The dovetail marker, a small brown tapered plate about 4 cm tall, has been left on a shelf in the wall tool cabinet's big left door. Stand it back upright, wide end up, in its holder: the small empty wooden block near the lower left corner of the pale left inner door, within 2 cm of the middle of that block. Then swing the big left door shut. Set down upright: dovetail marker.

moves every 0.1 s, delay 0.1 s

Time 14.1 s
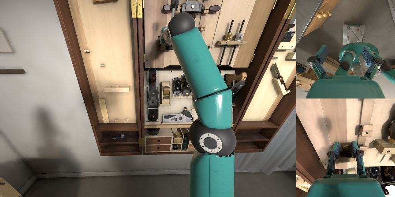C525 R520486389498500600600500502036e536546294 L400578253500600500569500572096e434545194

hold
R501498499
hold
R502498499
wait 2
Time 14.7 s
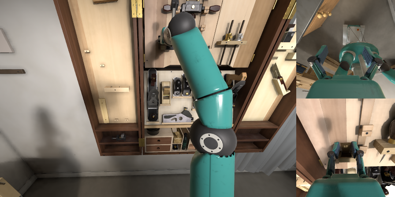C525 R520486389498500600600500502036e536546294 L400578253500600500569500572096e434545194

R502497493
R502497486
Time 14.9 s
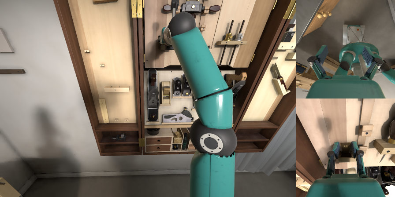C525 R520486389498500600600500502036e536546294 L400578253500600500569500572096e434545194

R502497480
R501498476
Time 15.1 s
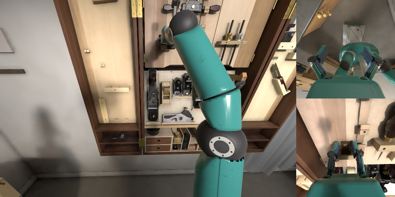C525 R521486385498500600600500502036e539545291 L400578253500600500569500572096e434545194

R501500471
R500503466
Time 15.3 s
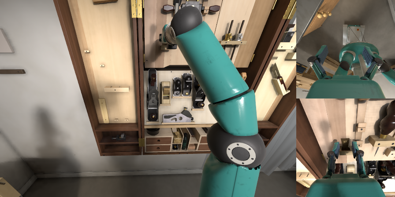C525 R521486379498500600600500502036e544544288 L400578253500600500569500572096e434545194

R490512464498499501500
R477521467496499501500
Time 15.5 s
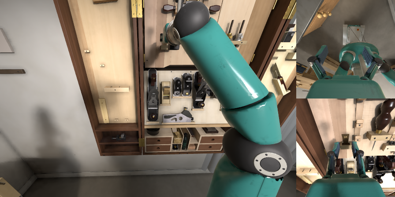C525 R521486373498500600600500502036e550544284 L400578253500600500569500572096e434545194

R466528477495500500500
R459532486494501499500
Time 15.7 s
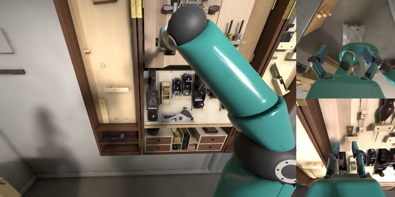C524 R516491366497502600600501502036e555545283 L400578253500600500569500572096e434545195

R456533492494501499500
R456533494495501499500
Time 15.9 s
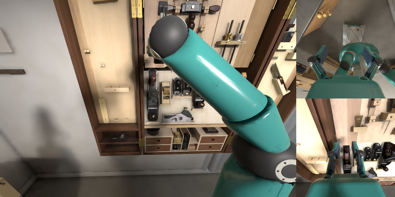C525 R507498363498506600600500502036e555545283 L400578253500600500569500572096e434545194

R458534496496502500500
R459534497496502500500
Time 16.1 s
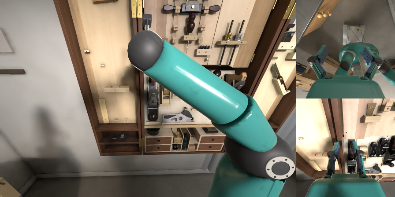C525 R495508361500510599600500500036e551544283 L400578253500600500569500572096e434545194

R459535498496501499500
R459535498496500500500
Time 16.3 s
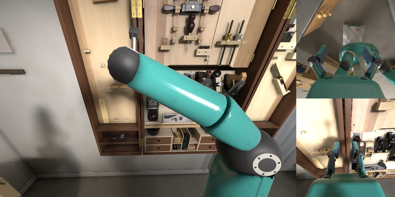C525 R486516361501513599600500499036e546543284 L400578253500600500569500572096e434545194

R459535498497500500500
R460536497497501500500
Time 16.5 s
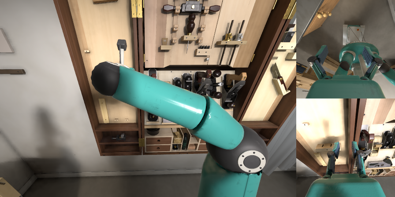C525 R477524360501515599600500499036e541543285 L400578253500600500569500572096e434545194

R461537497497501500500
R461537498497500500500
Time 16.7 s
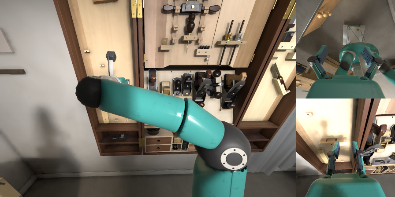C525 R470530360502517599600500498036e535543286 L400578253500600500569500572096e434545194

R462537498
R463538497498500500500
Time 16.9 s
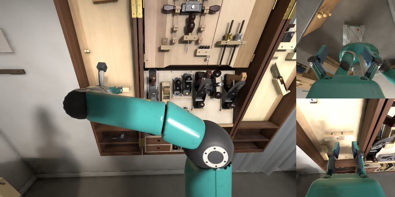C525 R459541360502519598600500498036e528543287 L400578253500600500569500572096e434545194

R464538497498500500500
R464539498498499500500
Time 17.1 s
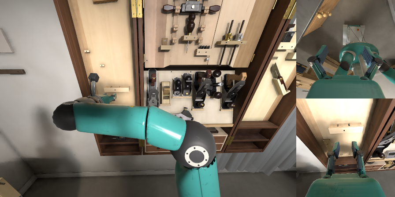C525 R451550359503520598600499497036e521544288 L400578253500600500569500572096e434545194

R464540498498499500500
R465540498
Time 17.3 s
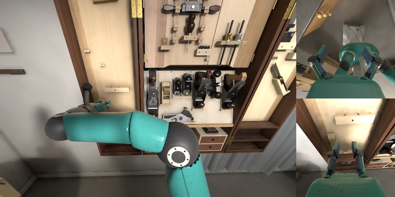C525 R442559359502522598600499498036e514546289 L400578253500600500569500572096e434545194

R466540498499499500500
R466540498498499500500
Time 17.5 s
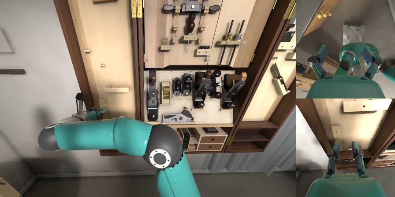C525 R436566359502522597600499498036e506549290 L400578253500600500569500572096e434545194

R467541499498498500500
R467542501499498501500
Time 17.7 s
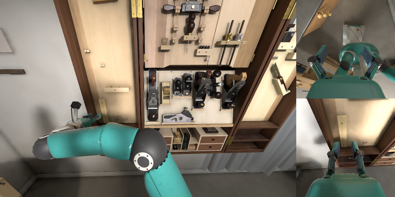C525 R427578358501524597600499499036e498552291 L400578253500600500569500572096e434545194

R468542505499498501500
R469539511
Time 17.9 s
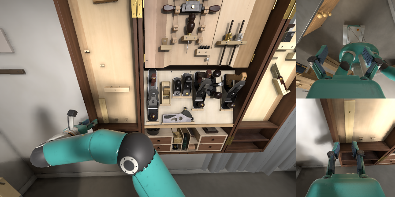C525 R419588359500525597600500500036e491557292 L400578253500600500569500572096e434545194

R475532523499498500500
R482523534
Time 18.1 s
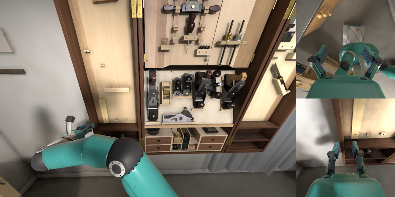C525 R413597362499525597600500501036e484563294 L400578253500600500569500572096e434545194

R491510537
R498501534
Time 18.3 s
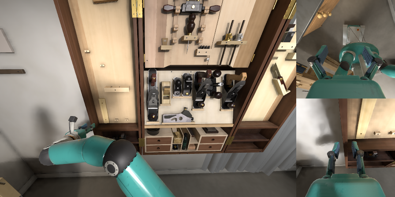C525 R410601369499526597600500501036e479569297 L400578253500600500569500572096e434545194

R501497524
R501497515
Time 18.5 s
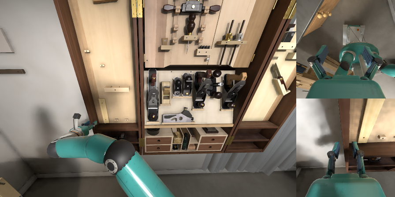C525 R409602378499526597600500501036e478572300 L400578253500600500569500572096e434545194

R500497507
hold
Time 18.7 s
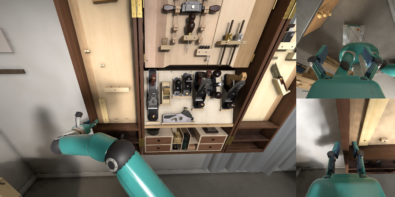C525 R409602380498526597600500502036e477574302 L400578253500600500569500572096e434545194

hold
hold
R501498500500500500476
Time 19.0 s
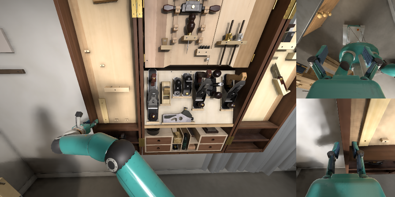C525 R409602380498526597600500502036e477574302 L400578253500600500569500572096e434545194

R501498500
hold
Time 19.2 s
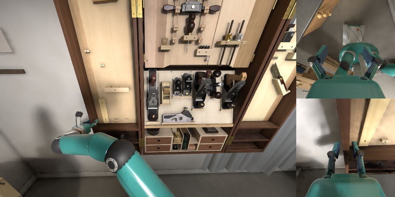C525 R409602381498526597600500502035e477574302 L400578253500600500569500572096e434545194

hold
hold
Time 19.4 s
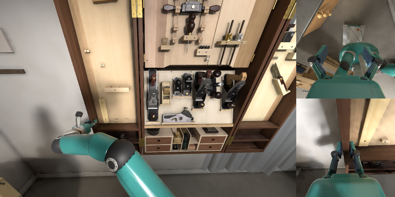C525 R409602381498526597600500502016e477574302 L400578253500600500569500572096e434545194

R500498499500500500494
hold
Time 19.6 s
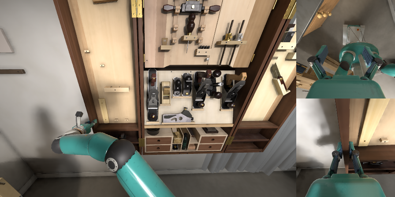C525 R409602381498526597600500502016e477574302 L400578253500600500569500572096e434545194

R500498499500499500494
hold
hold
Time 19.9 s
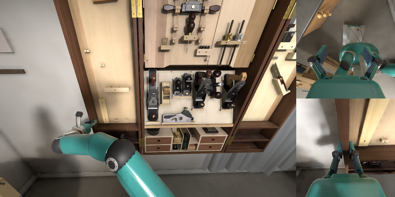C525 R409602381498526597600500502016e478574302 L400578253500600500569500572096e434545194

hold
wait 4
R499498500
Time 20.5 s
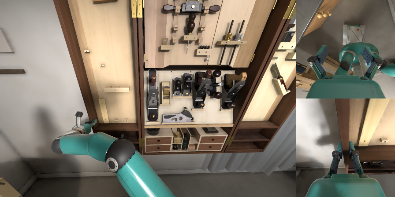C525 R409602381498526597600500502016e478574302 L400578253500600500569500572096e434545194

hold
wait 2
R499498490500496500500
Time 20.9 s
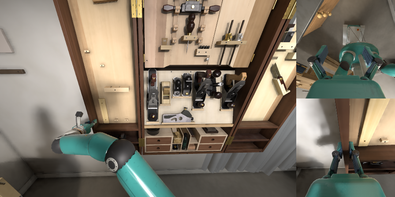C525 R409602381498526597600500502016e477574302 L400578253500600500569500572096e434545194

R500499478500492500500
R501499467500488500500
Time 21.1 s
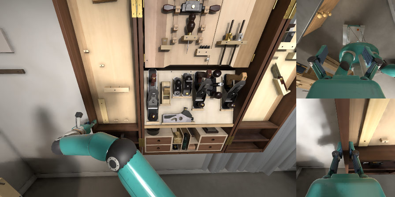C525 R409602378495526597600500506016e479572301 L400578253500600500569500572096e434545194

R503499461500486500500
R506499459499485500500
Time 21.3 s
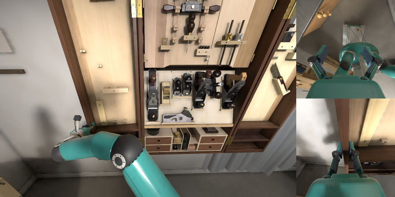C525 R409602373488525596599500513016e483566300 L400578253500600500569500572096e434545194

R508499459499485500500
R511499459499485500500
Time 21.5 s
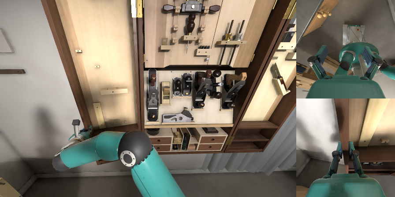C525 R411602361473525593596500527016e490560297 L400578253500600500569500572096e434545194

R513499460499486499500
R515499462499486499500
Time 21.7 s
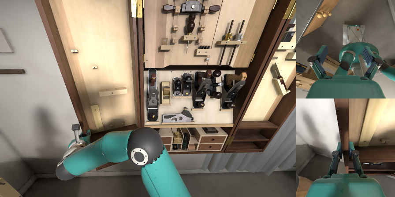C525 R413602353463525589592501538016e497555295 L400578253500600500569500572096e434545194

R517499463499486499500
R519499463499485499500
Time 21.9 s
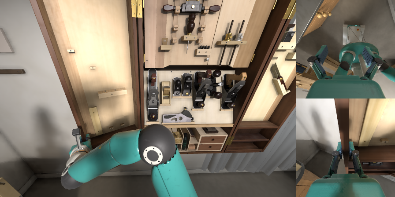C525 R417602344453525585588500548016e503551293 L400578253500600500569500572096e434545194

R520500465499486499500
R517500472499489499500
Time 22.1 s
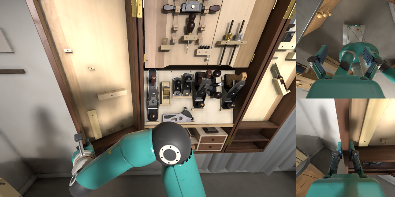C525 R421602336444525579582500558016e511547291 L400578253500600500569500572096e434545194

R513500481499492500500
R506500490500496500500
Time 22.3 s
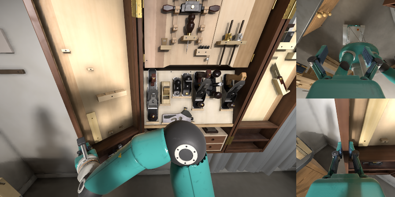C525 R424602331438525574577500564016e517545290 L400578253500600500569500572096e434545194

hold
hold
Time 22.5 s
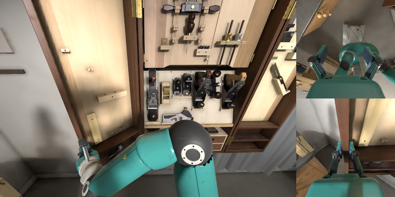C525 R426602330436525573575500566016e520545289 L400578253500600500569500572096e434545194

hold
R500500499499499499524
R500500498
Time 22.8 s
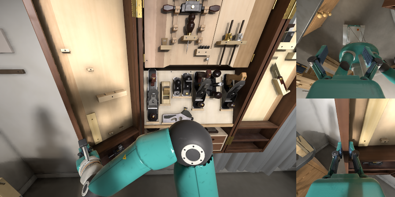C525 R426602330436525573576500566016e520545289 L400578253500600500569500572096e434545194

R501500496
R504500494
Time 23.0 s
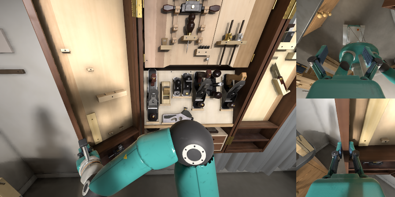C525 R426602330436526572575500566017e521545289 L400578253500600500569500572096e434545194

R510498490
R515498484
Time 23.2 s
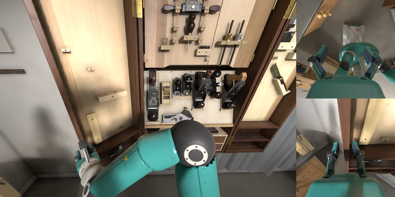C525 R427603328436526572575500566040e521544289 L400578253500600500569500572096e434545194

R512498481
R507498482
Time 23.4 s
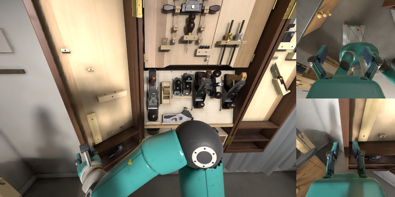C525 R430603324436526572575500566040e524544287 L400578253500600500569500572096e434545194

R503499489
hold
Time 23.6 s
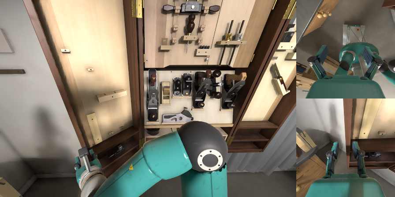C524 R431603320436526572575500566040e525543286 L400578253500600500569500572096e434545194

hold
R489504494500502498460
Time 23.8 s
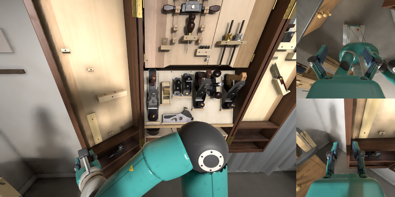C525 R431603320436526572575500566040e525543286 L400578253500600500569500572096e434545194

R477511489500505496500
R467518497500511494500
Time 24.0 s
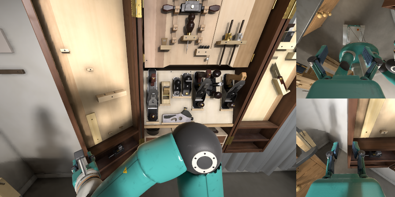C525 R428604318438527574576499565040e521543285 L400578253500600500569500572096e434545194

R464522509500515493500
R467523521500517494500
